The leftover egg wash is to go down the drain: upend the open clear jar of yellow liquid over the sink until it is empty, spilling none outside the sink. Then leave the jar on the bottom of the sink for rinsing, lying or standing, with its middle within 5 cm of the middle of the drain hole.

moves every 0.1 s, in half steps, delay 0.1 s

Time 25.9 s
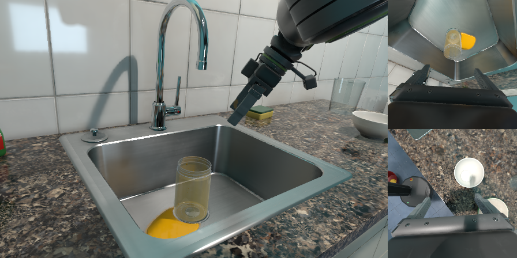C520 R684513439458591502497496600110e716491371 L525540399450586509483500402110e534483323

hold
hold
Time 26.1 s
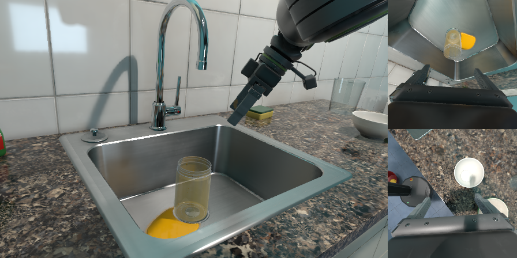C520 R684513439459591502497496600110e716491371 L525540399450586509483500402110e534483323

hold
hold
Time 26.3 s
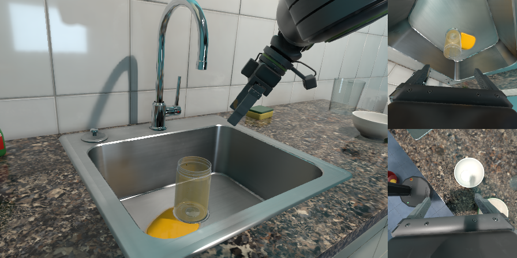C520 R684513439458591502497496600110e716492371 L525540399450586509483500402110e534483323

hold
hold
